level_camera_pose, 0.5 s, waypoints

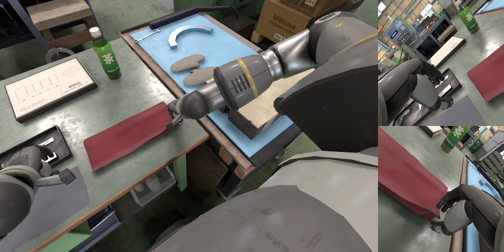R -45 530 368, 0 100 0, -53 0 85, 28, tips 13 19 104, 17 60 105, 3 60 105, -10 60 102, -24 62 92. L -333 414 155, -14 97 20, 55 25 -80, 37, tips 13 -15 104, 17 -64 105, 3 -64 105, -11 -64 102, -23 -66 92. Camera 1307, 0 84 54, 100 0 0
R489633342500600500447500585028t500500500i500500500m500500500r500500500l500500500 L417603289486597520555525420037t500500500i500500500m500500500r500500500l500500500

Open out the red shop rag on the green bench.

R489636342500600500447500585028i500499500r500499500l500499500 L417603289486597520555525420036
